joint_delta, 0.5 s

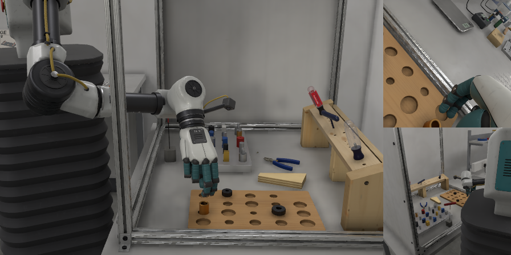R joints -18 44 101 6 -91 108, 273 -549 859, 0 0 -100, -12 -99 0, 27, tips 15 26 125, 23 67 125, 7 68 126, -10 40 66, -21 39 60. Torso joints 439. Base. Camera -103 -1399 1315, 36 88 -32, 93 -38 -1

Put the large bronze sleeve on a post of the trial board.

R494511501515490526501t500500500i500500500m500501500r500500500l500500500 B500500500
